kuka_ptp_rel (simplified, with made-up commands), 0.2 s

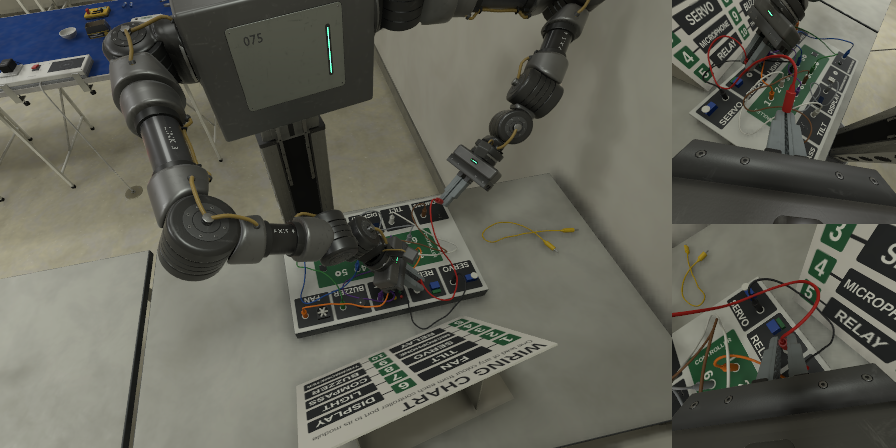R joints 80 1 -122 94 -17 -32 -72, 503 125 84, 37 58 -73, 84 -55 0, 11. L joints 81 77 -116 128 -21 6 -127, 369 258 168, 18 -74 -65, -97 -24 0, 2. Torso joints 795. Base. Camera 774 -129 831, -55 15 -82, 36 93 -6

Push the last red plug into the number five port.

R: PTP_REL {A1 -1.26, A2 -0.16, A3 -0.90, A4 -1.53, A5 1.65, A6 0.45, A7 -1.37}
R: GRIP(0.0)
L: PTP_REL {A1 0.05, A2 -0.17, A3 0.04, A4 -0.04, A5 -0.05, A6 -0.06, A7 0.17}
L: GRIP(0.0)
